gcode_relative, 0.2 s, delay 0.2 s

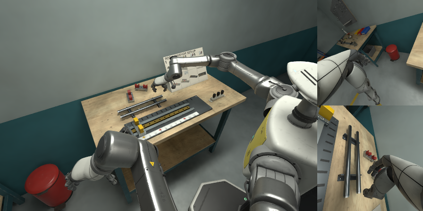R 777 -201 128, 17 -33 -93, 89 46 0, 50, tips 13 18 134, 25 84 136, 7 84 135, -11 44 71. L 526 513 299, 0 0 -100, -82 -57 0, 104, tips 9 10 133, 25 -112 135, 7 -113 135, -11 -113 131. Base. Camera 231 570 815, 44 -61 -66, -81 -58 -1

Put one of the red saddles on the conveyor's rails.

T1 G91 G1 X-0.8 Y0.3 Z0.1 A0.0 B0.0 C0.0 S49.3
T2 G91 G1 X-0.7 Y-0.1 Z0.3
M100 (base) 19.7 -10.1 0.2
